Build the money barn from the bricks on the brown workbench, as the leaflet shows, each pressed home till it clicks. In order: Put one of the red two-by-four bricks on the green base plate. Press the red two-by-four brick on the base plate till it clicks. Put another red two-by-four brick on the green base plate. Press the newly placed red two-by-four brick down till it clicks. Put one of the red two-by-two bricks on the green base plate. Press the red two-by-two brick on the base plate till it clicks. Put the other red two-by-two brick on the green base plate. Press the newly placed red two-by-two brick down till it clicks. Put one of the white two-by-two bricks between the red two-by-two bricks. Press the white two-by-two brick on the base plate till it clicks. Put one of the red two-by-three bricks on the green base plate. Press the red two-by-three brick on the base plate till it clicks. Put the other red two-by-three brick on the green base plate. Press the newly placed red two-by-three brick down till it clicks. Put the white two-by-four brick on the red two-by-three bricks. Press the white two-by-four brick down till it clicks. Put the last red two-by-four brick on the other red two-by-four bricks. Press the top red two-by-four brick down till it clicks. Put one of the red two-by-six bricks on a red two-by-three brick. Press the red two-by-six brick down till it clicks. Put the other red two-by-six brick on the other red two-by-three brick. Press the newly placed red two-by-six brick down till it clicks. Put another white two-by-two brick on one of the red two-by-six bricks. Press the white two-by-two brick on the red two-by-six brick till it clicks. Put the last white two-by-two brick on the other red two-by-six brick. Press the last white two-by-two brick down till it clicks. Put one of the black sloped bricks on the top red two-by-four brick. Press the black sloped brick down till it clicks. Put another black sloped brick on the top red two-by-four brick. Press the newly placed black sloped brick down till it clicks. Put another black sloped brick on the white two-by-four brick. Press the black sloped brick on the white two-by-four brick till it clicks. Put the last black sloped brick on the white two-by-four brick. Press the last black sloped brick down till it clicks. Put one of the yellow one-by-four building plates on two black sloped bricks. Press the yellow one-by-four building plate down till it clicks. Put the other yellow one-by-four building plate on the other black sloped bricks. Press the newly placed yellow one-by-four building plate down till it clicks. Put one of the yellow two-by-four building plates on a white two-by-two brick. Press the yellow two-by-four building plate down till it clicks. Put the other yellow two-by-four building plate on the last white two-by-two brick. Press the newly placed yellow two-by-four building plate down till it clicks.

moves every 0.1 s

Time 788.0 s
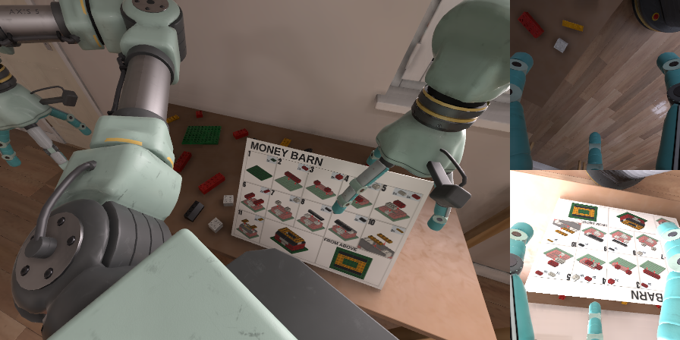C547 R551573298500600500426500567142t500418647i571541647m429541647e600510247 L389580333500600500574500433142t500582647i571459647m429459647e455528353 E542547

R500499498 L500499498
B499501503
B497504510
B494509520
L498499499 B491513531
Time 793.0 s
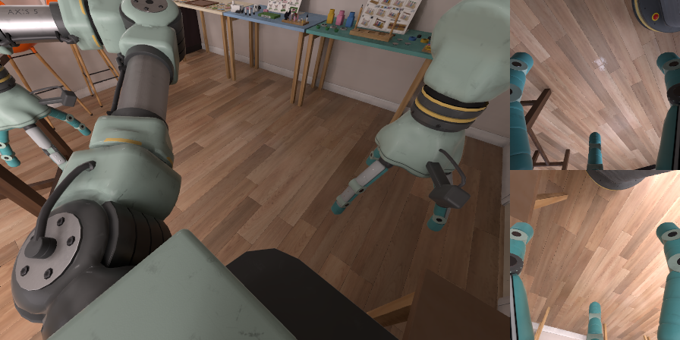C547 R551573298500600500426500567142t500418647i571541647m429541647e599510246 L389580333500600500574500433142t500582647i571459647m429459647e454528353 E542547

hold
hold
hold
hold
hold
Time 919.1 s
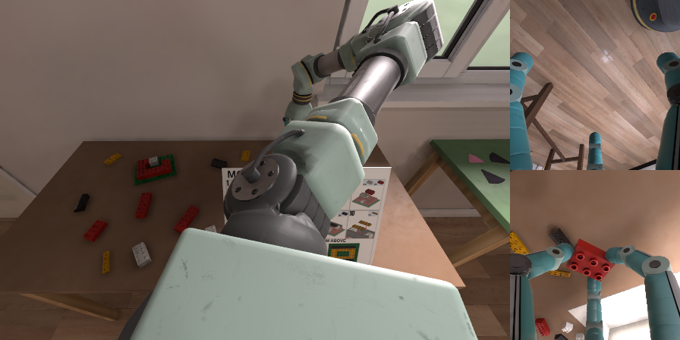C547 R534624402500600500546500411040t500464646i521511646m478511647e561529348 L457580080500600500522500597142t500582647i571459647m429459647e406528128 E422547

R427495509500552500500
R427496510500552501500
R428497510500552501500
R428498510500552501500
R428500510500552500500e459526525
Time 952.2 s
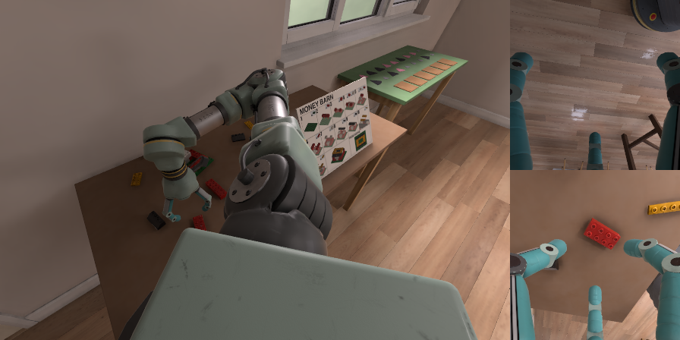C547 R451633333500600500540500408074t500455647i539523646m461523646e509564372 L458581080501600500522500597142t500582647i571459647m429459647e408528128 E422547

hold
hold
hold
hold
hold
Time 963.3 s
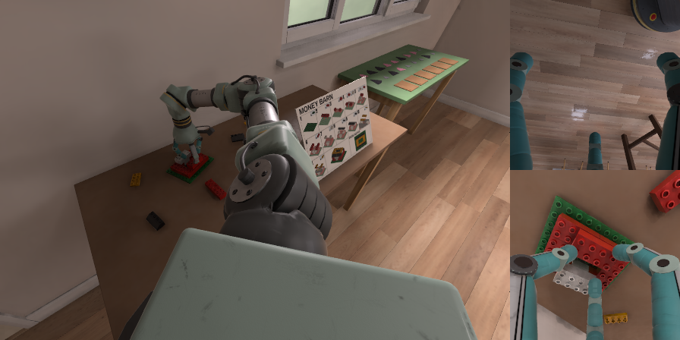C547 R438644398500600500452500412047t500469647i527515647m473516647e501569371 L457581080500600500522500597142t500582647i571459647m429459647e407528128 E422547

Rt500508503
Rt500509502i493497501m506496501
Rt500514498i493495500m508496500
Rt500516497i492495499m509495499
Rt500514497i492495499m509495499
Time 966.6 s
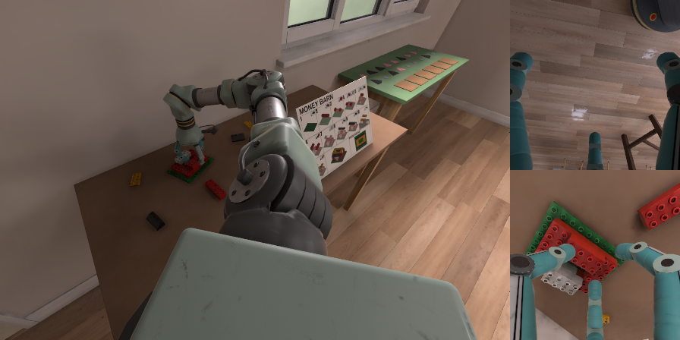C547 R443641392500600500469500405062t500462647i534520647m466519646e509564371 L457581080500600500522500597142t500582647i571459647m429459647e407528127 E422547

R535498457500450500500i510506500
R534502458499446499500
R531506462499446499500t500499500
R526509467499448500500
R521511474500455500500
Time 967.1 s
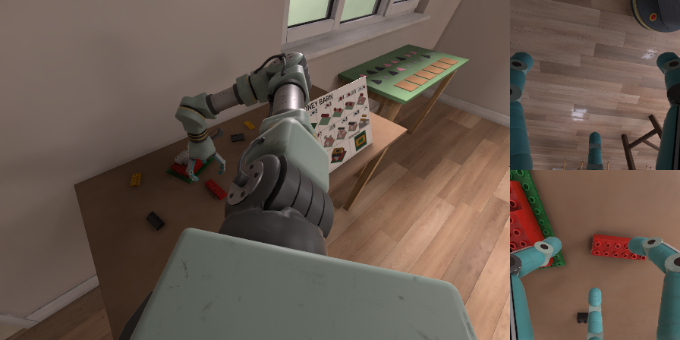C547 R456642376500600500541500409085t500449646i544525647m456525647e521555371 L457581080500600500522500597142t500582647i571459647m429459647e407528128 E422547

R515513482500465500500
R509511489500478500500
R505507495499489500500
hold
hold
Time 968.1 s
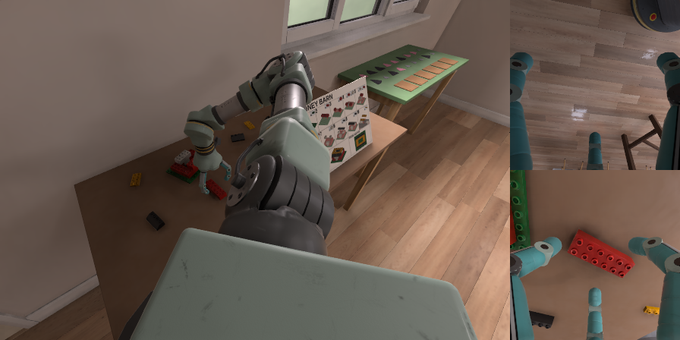C547 R460650371500600500569500427085t500449646i544525647m456525647e521555371 L457581080500600500522500597142t500582647i571459647m429459647e407528128 E422547

R500523500
R501520499
R501512500
hold
hold
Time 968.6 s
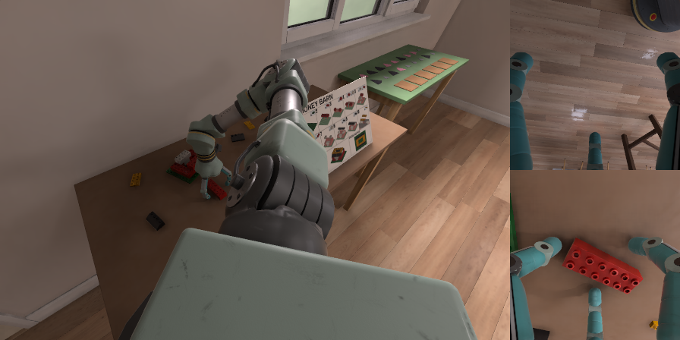C547 R460657371500600500569500427085t500449646i544525647m456525647e519559371 L457581080500600500522500597142t500582647i571459647m429459647e407528128 E422547

hold
Rt500511500i492495500m509495499
Ri490494501m511494501
hold
Ri491495501m509495501
Ri490494500m510494500
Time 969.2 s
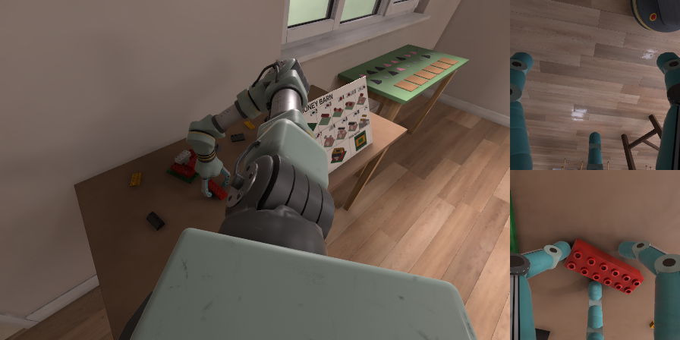C547 R460657371500600500569500427060t500460647i533519648m468518648e519559371 L457581080500600500522500597142t500582647i571459647m429459647e407528128 E422547

Rt500501500i490494500m511494499
Ri490494499m510494499
Ri492495499
Ri495497499
Ri495497499m504498499
Ri492497498m506498498
Rt500501500i490496497m509497497
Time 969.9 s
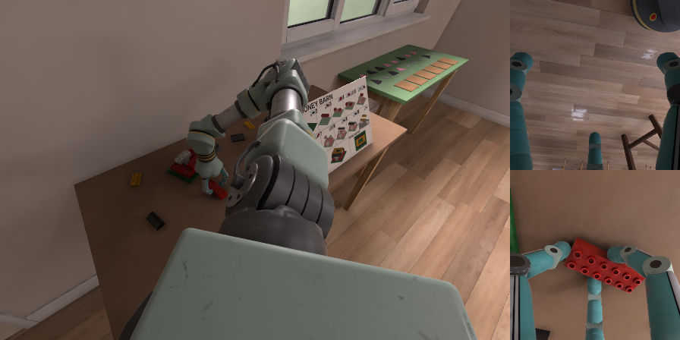C547 R460657371500600500569500427044t500460647i522512647m478512647e519559371 L457581080500600500522500597142t500582647i571459647m429459647e407528128 E422547

Ri488496497m510497496
Rt500502500i487496496m512497496
R501492500t500503500i486496496m514498495
R501480500
R495464503500499500500
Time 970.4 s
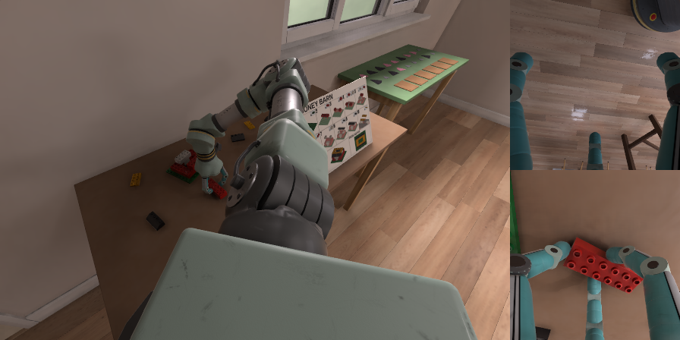C547 R460655371500600500569500427043t500460647i521511648m478511647e519558371 L457581080500600500522500597142t500582647i571459647m429459647e407528128 E422547

R484453509500498500500
R468452518500495500500
R452461528500490500500
R440475534499486500500
R434487538499483500500e440536499
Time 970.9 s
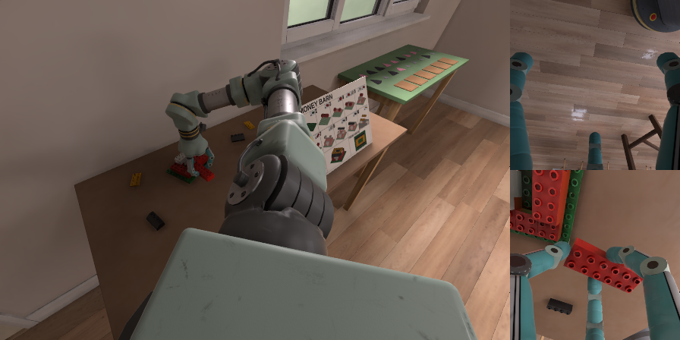C547 R446639380500600500575500434043t500460647i521511648m479512647e513561371 L457581080500600500522500598142t500582647i571459647m429459647e407528128 E422547

R436497536500484500500
R442503533501485500500
R455510525501488500500
R471516517
R486516509501496500500
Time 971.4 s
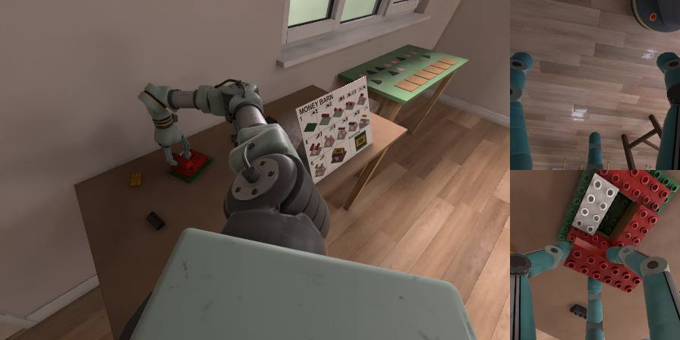C547 R424641392500600499587499450043t500460647i521511648m479512647e490572369 L457581080500600500522500597142t500582647i571459647m429459647e407528127 E422547

R496511504
hold
R501500500501500501500
hold
hold
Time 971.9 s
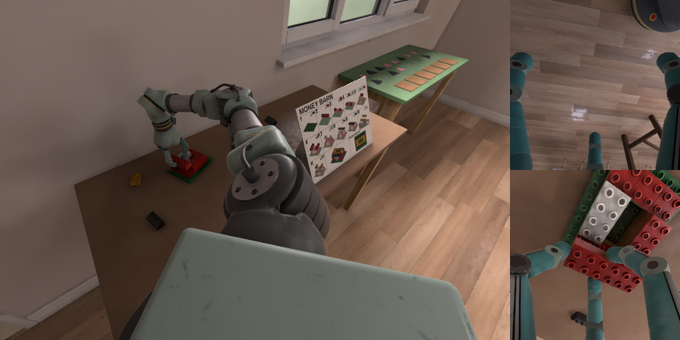C547 R422644393500600500587500451043t500460647i521511648m479512647e488573368 L457581080500600500522500598142t500582647i571459647m429459647e407528127 E422547

R500499498502501500500
R500501497504502499500
R500507497
R501512499
R501513500
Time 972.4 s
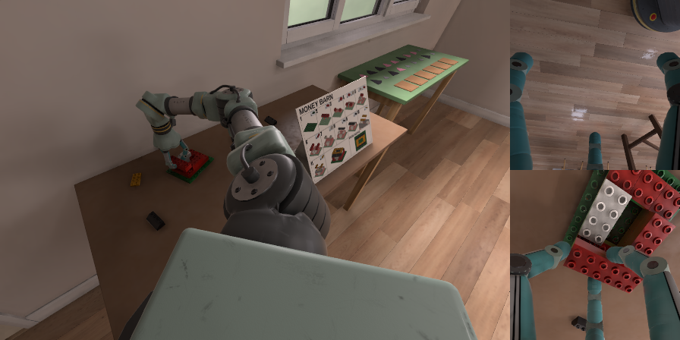C547 R422646393501600503586501449043t500460647i521511648m479512647e487574368 L457581080500600500522500597142t500582647i571459647m429459647e407528128 E422547

R501509501
R501505501
R501503501
R501502500
R501502499
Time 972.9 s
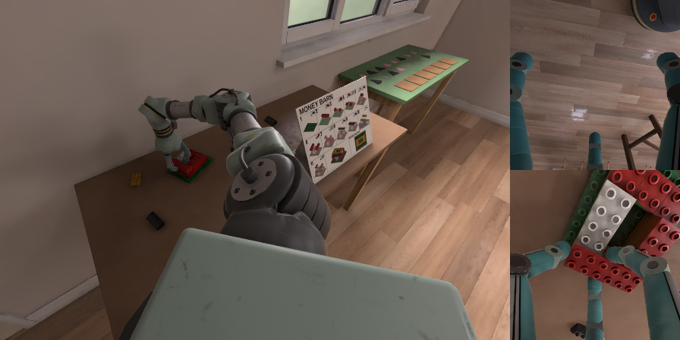C547 R422649393501600503586501449043t500460647i521511648m479512647e487576367 L457581080500600500522500597142t500582647i571459647m429459647e407528127 E422547

R502501500
hold
R501499500
R500499499
hold
R501499498
R501499499
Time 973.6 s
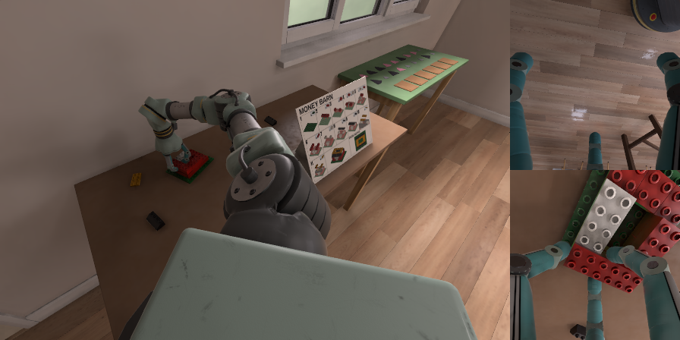C547 R422650393501600503586501449043t500460647i521511648m479512647e487576367 L457581080500600500522500597142t500582647i571459647m429459647e407528127 E422547

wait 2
R501499500t500489500i506504500m493504500
Rt500481499i509505500m492505499
Rt500481499m493504499
Rt500495500i507504500m493504500
Rt500505500i501501499m498501500
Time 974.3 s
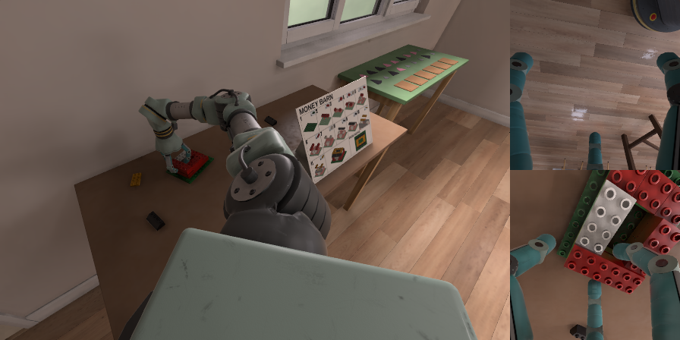C547 R422650393501600503586501449067t500442646i529516648m471516646e487576367 L457581080500600500522500597142t500582647i571459647m429459647e407528127 E422547

Rt500508500i498500499m500500501
Rt500506500m502499500
hold
hold
Rm501500500
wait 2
R501493500
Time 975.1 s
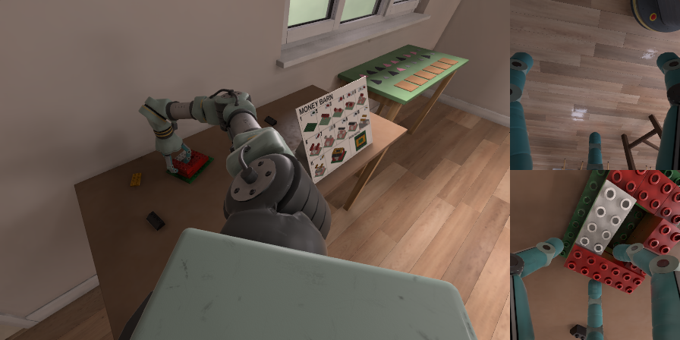C547 R422650393501600503586501449060t500451647i528516647m472516646e487576367 L457581080500600500522500597142t500582647i571459647m429459647e407528127 E422547

R501488499
R503483499498500501500
R506483497497500501500
R509486496
R511491495498500500500
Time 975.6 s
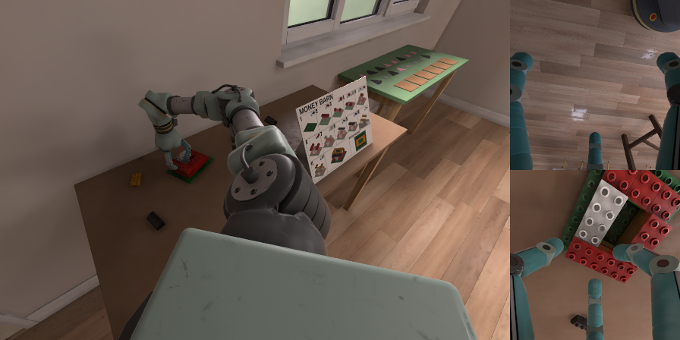C547 R424645393500600501586501450060t500451647i528516647m472516646e489573368 L457581080500600500522500597142t500582647i571459647m429459647e407528127 E422547

R510495495
hold
hold
hold
hold
Rt500517501i494496502m506496502
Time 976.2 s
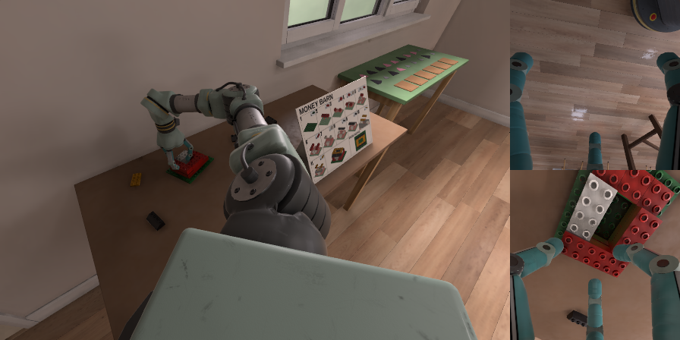C547 R426644392500600500586500449060t500451647i528516647m472516646e492572369 L457581080500600500522500597142t500582647i571459647m429459647e407528127 E422547

Rt500508504
Rt500508504i494496502m506497502
Rt500511502i492495500m507496501
Rt500515500i491495499m508496500
Rt500517498i490494498m509495499
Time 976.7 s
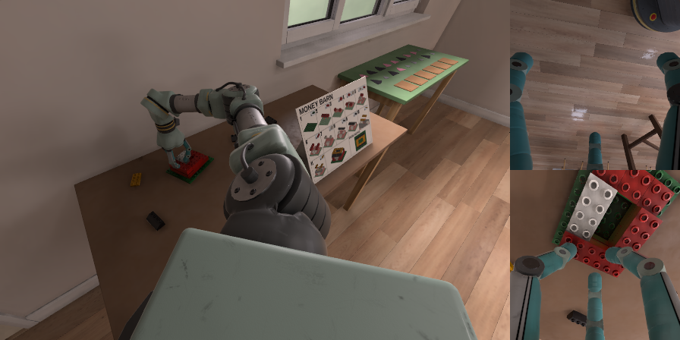C547 R426644392500600500586500449033t500470651i518510649m481511649e492572369 L457581080500600500522500597142t500582647i571459647m429459647e407528127 E422547

Rt500517497i490494497m510494498
Rt500517496i490494497m510494497
Rt500514496m508495497
hold
Rt500504499
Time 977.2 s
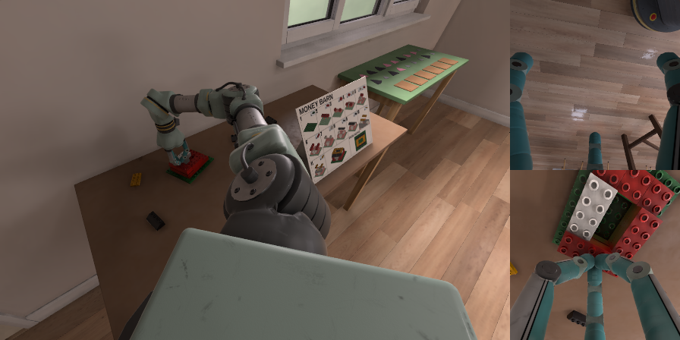C547 R426644392500600500586500449000t500492646i507504646m492504646e492572369 L457581080500600500522500597142t500582647i571459647m429459647e407528127 E422547

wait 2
Rm502499499
R497499502
R491501505
R488503507
R491505505
R496508502
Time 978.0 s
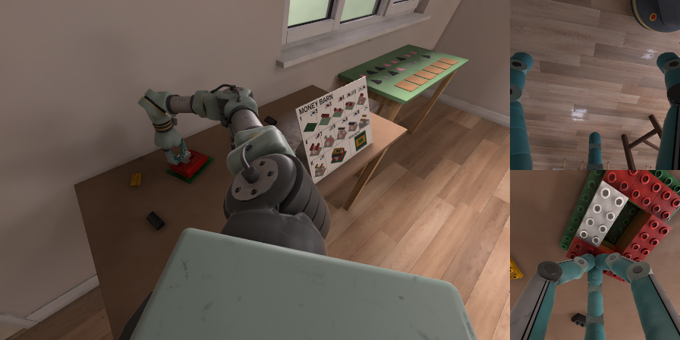C547 R423645393500600500586500449000t500492647i507504646m493504646e487574368 L457581080500600500522500597142t500582647i571459647m429459647e407528127 E422547

R500514500
R501518499t500502499
R502523498t500503499i497498499
R502523498t500504498i497497499
Rt500504499i497496499
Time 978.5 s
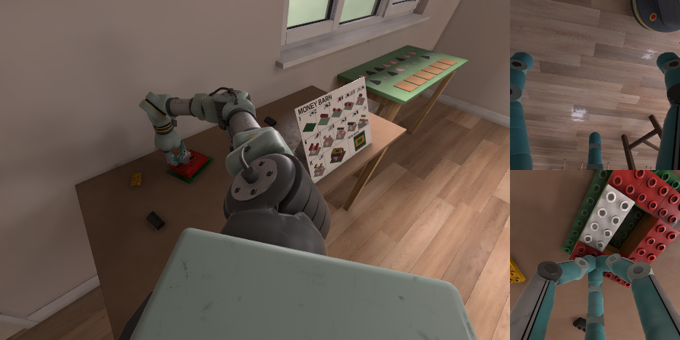C547 R421647395498600501586502449000t500494645i505505645m493505646e485575369 L457582081500600500522500598142t500582647i571459647m429459647e406529129 E422547

R503514498i497495500
R503498498t500503501i497493500
R503490498t500502502i498492500
R503486498t500500501i500499499
R510487495t500501498
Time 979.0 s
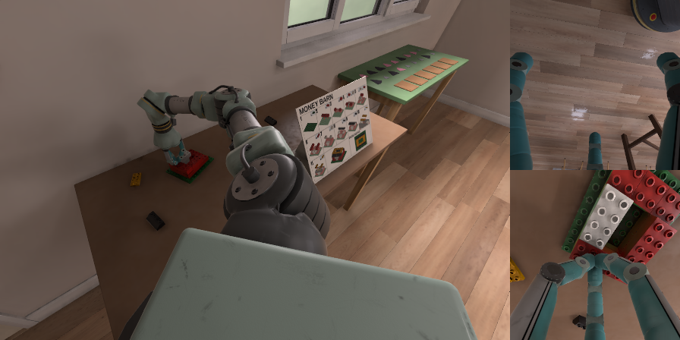C547 R422645394500600500586500449000t500492648i506503647m492504646e487574367 L457580080500600500522500597142t500582647i571459647m429459647e407528128 E422547

R523491487i499500498
R528499484
R522506488
R510513495
R502519499
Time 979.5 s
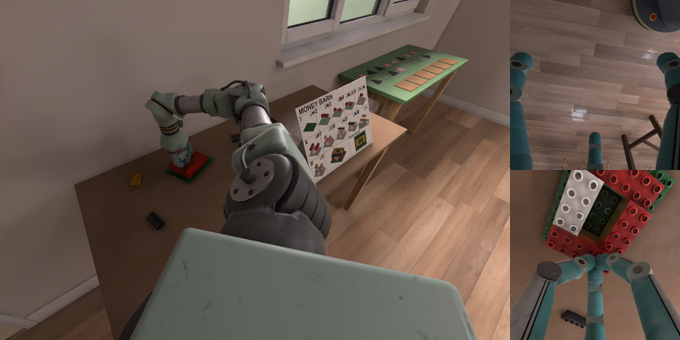C547 R429645390500600500586500449000t500492646i507504646m492504646e495572370 L457581080500600500522500598142t500582647i571459647m429459647e407528128 E422547

R500520500
R501521499i499498500
R501521499t500501501i498496500
R501522499i498494500m503498499
R501516499t500501502i497492500
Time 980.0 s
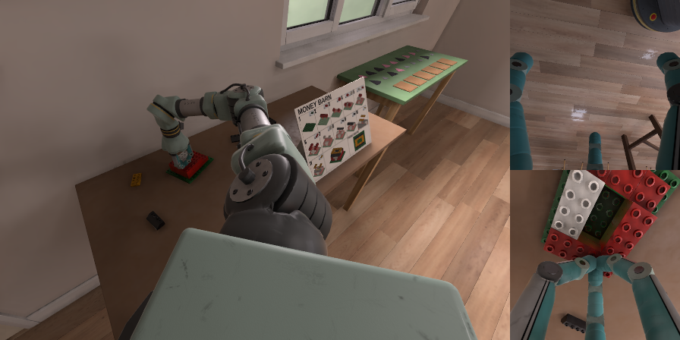C547 R428647392499600501586502449000t500494645i506505645m493505646e494573371 L456582081500600500522500597142t500582647i571459647m429459647e406529130 E422547

R501506499i497489499m502498499
R502501498t500498503i498488499
hold
R502502499t500499500i500499499
Rt500500499i500500498m503498499
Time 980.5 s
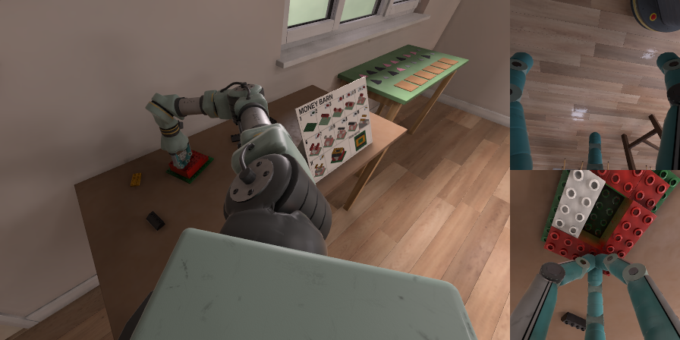C547 R429646390500600500586500449000t500493647i506503647m492505647e495572370 L457581080500600500522500597142t500582647i571459647m429459647e407528128 E422547

hold
Rt500501499
R502500500500500500500t500494500i504502500m497502500
R507490500500501500500t500484500i511506500m490506500
R515478499500502500500t500476500i518510501m480511500
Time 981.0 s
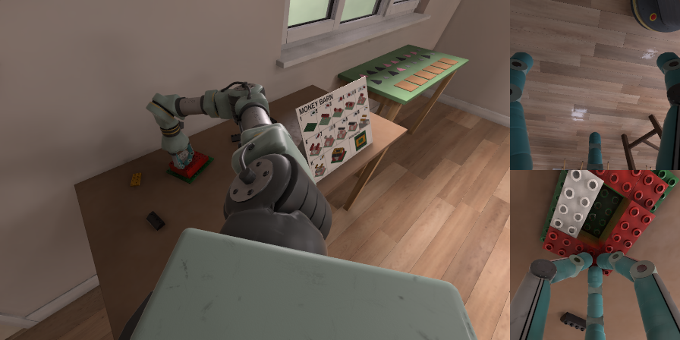C547 R430645390500600500586500449014t500484646i512507646m488507646e496572369 L457581080500600500522500597142t500582647i571459647m429459647e407528128 E422547

R536470499500507500500t500473500i524513501m474515500
R558471498500513500500t500474500i525514500m475515500
R577479497500519500500t500478500i523513500m479512500
R584486497500523500500
R586493497499526500500t500494500
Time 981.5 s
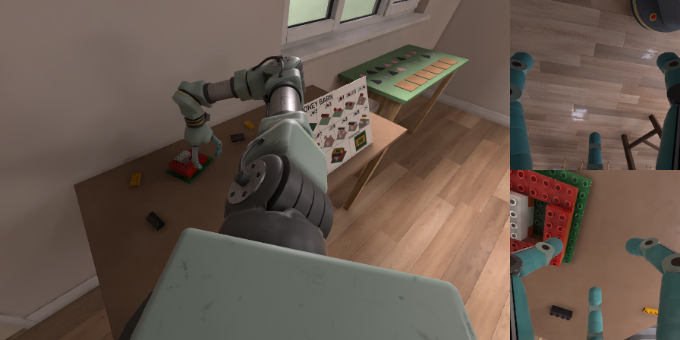C547 R455636389500600501573501431083t500450646i543525647m458524647e517557371 L457581080500600500522500598142t500582647i571459647m429459647e407528127 E422547

R586498497499527500500
R586503497499527500500e550451483
R585507496499527500500e545460481
R580513496499527500500e540470481
R571518497499525500500e530482485
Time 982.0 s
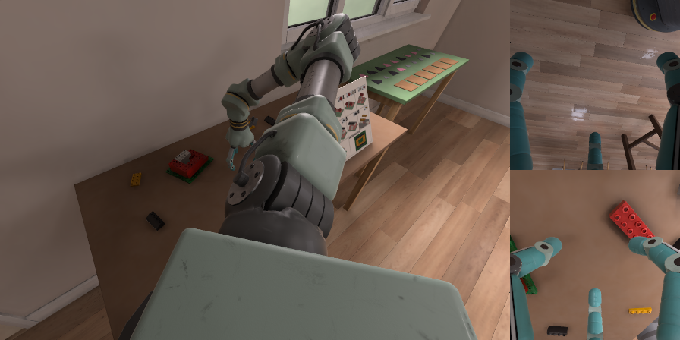C547 R490639387500600500541500409086t500449646i544526647m456525646e538537364 L457581080500600500522500597142t500582647i571459647m429459647e407528128 E422547

R554522498500520500500
R536523499500514500500
R519517499500508500500
hold
hold
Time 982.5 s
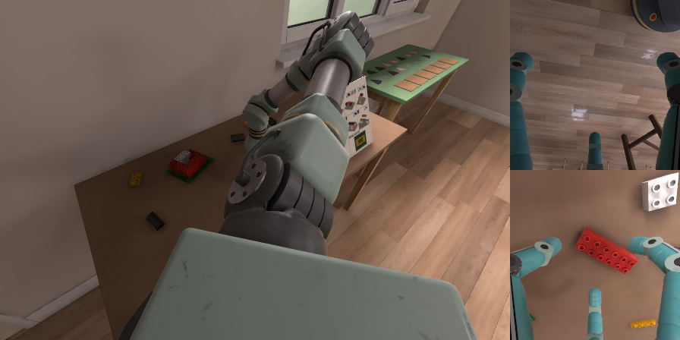C547 R501647387500600500525500403086t500449646i544526647m456525646e543536362 L457581080500600500522500597142t500582647i571459647m429459647e407528128 E422547

hold
hold
R504504497500501500500
R505510495500503500500
R505518495
R503523497
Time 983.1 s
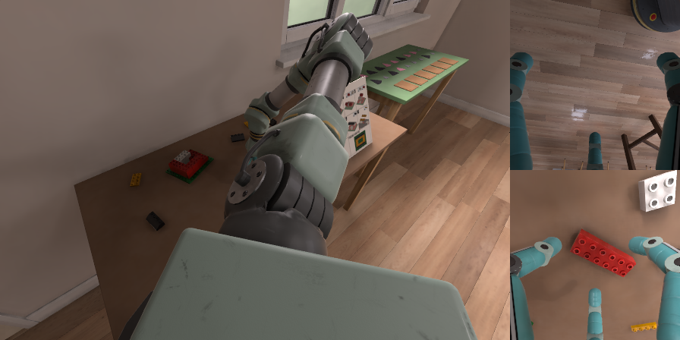C547 R503650386500600500523500403086t500449646i544526647m456525646e542537362 L457581080500600500522500597142t500582647i571459647m429459647e407528128 E422547

R502523499
R501520500
R501512500
hold
hold
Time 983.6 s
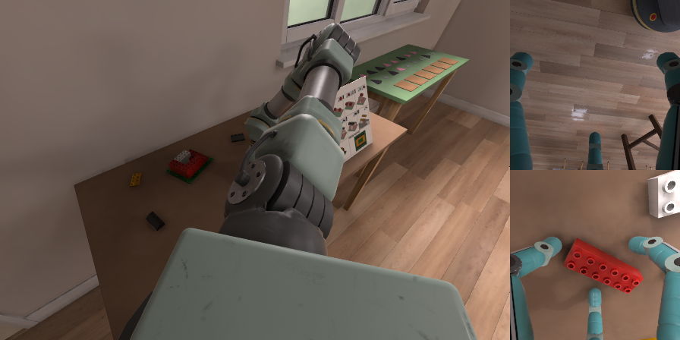C547 R503657385500600500523500403086t500449646i544526647m456525646e539541364 L457581080500600500522500597142t500582647i571459647m429459647e407528128 E422547

hold
Rt500511500i491495500m510495500
Ri490494501m510495501
Ri490494501m509495501
Ri490494501m509495501
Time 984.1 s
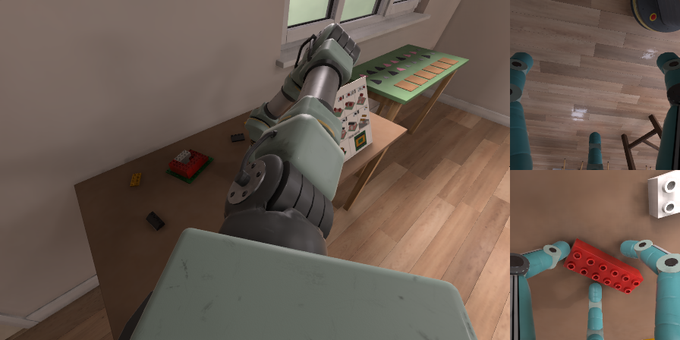C547 R503657385500600500523500403065t500460646i535520648m465520647e539541365 L457581080500600500522500597142t500582647i571459647m429459647e407528128 E422547

Ri490494500m509494500
Ri490494499m510494499
Ri489494499m510494499
Rm508495499
hold
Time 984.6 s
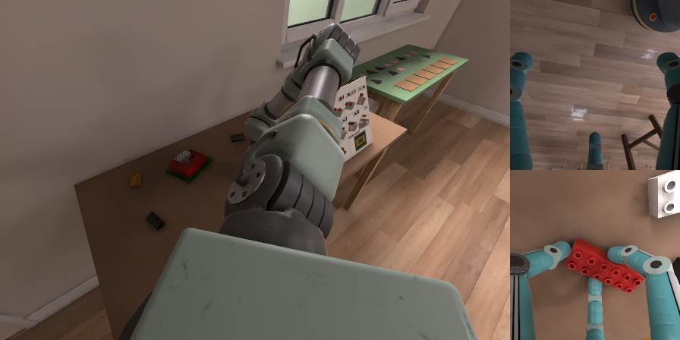C547 R503657385500600500523500403045t500460646i522512647m477513647e539541365 L457581080500600500522500597142t500582647i571459647m429459647e407528128 E422547

Ri496498499m505497499
Rt500501500i494497498m507497499
Ri492497497m510496498
Rt500503501i490496497m512496498
Rt500504501i488496496m513496496
R500492500t500505501i487497495m514496495
R501478500
R493462503500498500500
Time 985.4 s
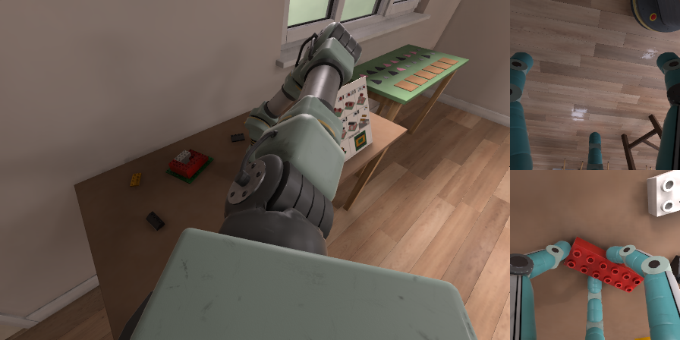C547 R503655385500600500523500403043t500460648i522511647m479512648e540540364 L457581080500600500522500597142t500582647i571459647m429459647e407528128 E422547

R480449508501496500500
R461449515500490500500
R444457522500484500500
R432469528500478500500
R425480531500474500500
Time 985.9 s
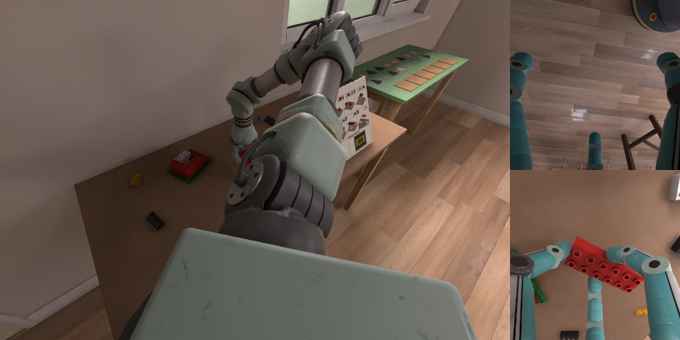C547 R487637393500600500538500407043t500460648i522511647m479512648e537538365 L457581080500600500522500598142t500582647i571459647m429459647e406528128 E422547

R423488532500472500500
R423493531500471500500
R424498531500471500500
R424502531501471500500e426562506
R427508529501473500500
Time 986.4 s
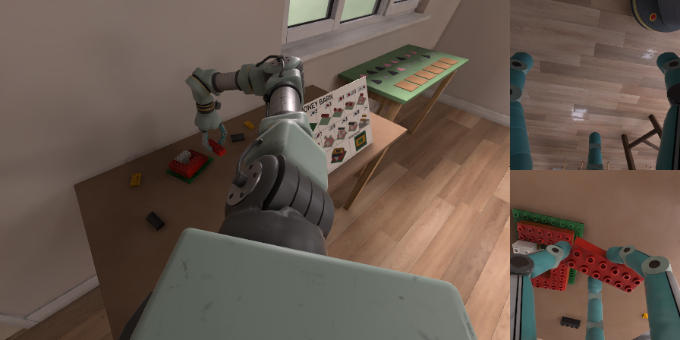C547 R455635406500600499571499430043t500460648i522511647m479512648e514560371 L457581080500600500522500597142t500582647i571459647m429459647e407528128 E422547

R433513526501475500500
R448518520501481500500
R467522513502487500500
R484519507502493500500
R495512503
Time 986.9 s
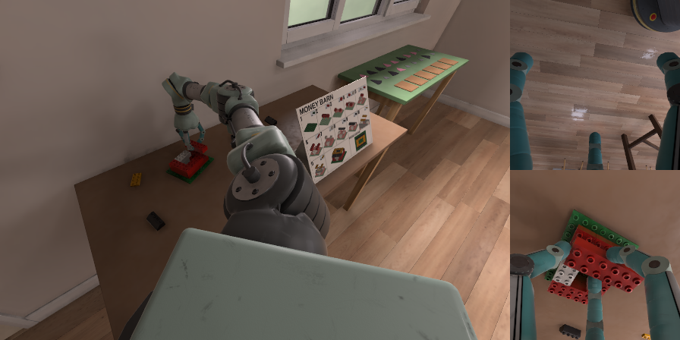C547 R435643414500600499587499451043t500460648i522511647m479512648e487573368 L457581080500600500522500597142t500582647i571459647m429459647e408528127 E422547

hold
hold
hold
hold
R501499499500501502500
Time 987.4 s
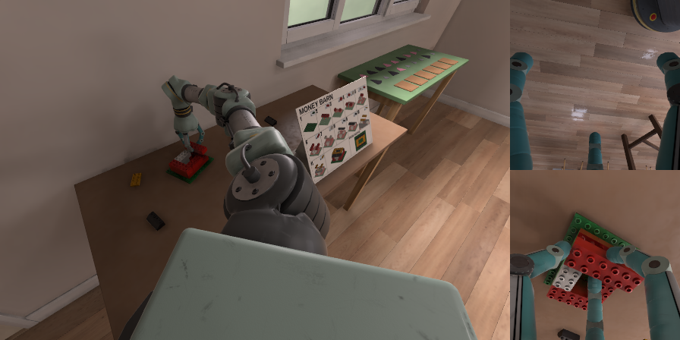C547 R434644415500600500587500451043t500460648i522511647m479512648e486573367 L457581080500600500522500597142t500582647i571459647m429459647e407528127 E422547

R501500498499502504500
R502505498
R502510498
R501512498
R500510498
